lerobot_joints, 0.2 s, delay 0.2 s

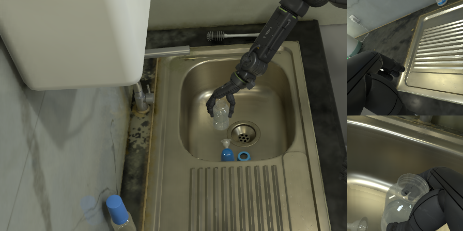R joints 42 83 -82 79 15 -11 125, 479 -582 94, 39 26 -88, 65 -76 6, 46, tips 13 12 105, 18 70 105, 3 71 105, -11 66 102, -23 66 92. L joints 111 10 -95 84 75 -81 76, 566 -52 418, 0 0 -100, -100 0 0, 81, tips 13 10 103, 18 -89 104, 3 -90 105, -11 -90 102, -24 -88 86. Torso joints 754. Camera 1229 229 1414, -37 -54 -76, -73 67 -12
{"right_j1.pos": 41.8, "right_j2.pos": 82.9, "right_j3.pos": -81.9, "right_j4.pos": 79.0, "right_j5.pos": 15.4, "right_j6.pos": -10.8, "right_j7.pos": 124.9, "right_grip.pos": 57, "right_thumb_x.pos": 13.3, "right_thumb_y.pos": 12.1, "right_thumb_z.pos": 104.6, "right_index_x.pos": 17.6, "right_index_y.pos": 69.9, "right_index_z.pos": 105.4, "right_middle_x.pos": 2.6, "right_middle_y.pos": 71.1, "right_middle_z.pos": 105.2, "right_ring_x.pos": -11.0, "right_ring_y.pos": 65.7, "right_ring_z.pos": 102.0, "right_little_x.pos": -23.1, "right_little_y.pos": 65.8, "right_little_z.pos": 91.6, "left_j1.pos": 111.0, "left_j2.pos": 9.8, "left_j3.pos": -95.0, "left_j4.pos": 84.1, "left_j5.pos": 74.9, "left_j6.pos": -81.0, "left_j7.pos": 76.2, "left_grip.pos": 100, "left_thumb_x.pos": 12.6, "left_thumb_y.pos": 10.3, "left_thumb_z.pos": 103.3, "left_index_x.pos": 17.7, "left_index_y.pos": -89.0, "left_index_z.pos": 104.3, "left_middle_x.pos": 3.3, "left_middle_y.pos": -89.5, "left_middle_z.pos": 105.3, "left_ring_x.pos": -10.5, "left_ring_y.pos": -90.1, "left_ring_z.pos": 102.1, "left_little_x.pos": -23.6, "left_little_y.pos": -87.9, "left_little_z.pos": 85.7, "t1.pos": 753.8}

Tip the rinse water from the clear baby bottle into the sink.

{"right_j1.pos": 44.8, "right_j2.pos": 79.7, "right_j3.pos": -81.7, "right_j4.pos": 81.9, "right_j5.pos": 6.9, "right_j6.pos": -22.4, "right_j7.pos": 113.2, "right_grip.pos": 38, "right_thumb_x.pos": 15.8, "right_thumb_y.pos": 48.2, "right_thumb_z.pos": 92.5, "right_index_x.pos": 17.0, "right_index_y.pos": 47.7, "right_index_z.pos": 101.5, "right_middle_x.pos": 3.3, "right_middle_y.pos": 57.1, "right_middle_z.pos": 102.3, "right_ring_x.pos": -10.4, "right_ring_y.pos": 60.4, "right_ring_z.pos": 101.2, "right_little_x.pos": -23.0, "right_little_y.pos": 65.6, "right_little_z.pos": 91.7, "left_j1.pos": 111.0, "left_j2.pos": 9.9, "left_j3.pos": -95.0, "left_j4.pos": 84.2, "left_j5.pos": 74.8, "left_j6.pos": -81.0, "left_j7.pos": 76.3, "left_grip.pos": 100, "left_thumb_x.pos": 12.6, "left_thumb_y.pos": 10.3, "left_thumb_z.pos": 103.3, "left_index_x.pos": 17.7, "left_index_y.pos": -89.0, "left_index_z.pos": 104.3, "left_middle_x.pos": 3.3, "left_middle_y.pos": -89.5, "left_middle_z.pos": 105.3, "left_ring_x.pos": -10.5, "left_ring_y.pos": -90.1, "left_ring_z.pos": 102.1, "left_little_x.pos": -23.6, "left_little_y.pos": -87.9, "left_little_z.pos": 85.7, "t1.pos": 753.8}
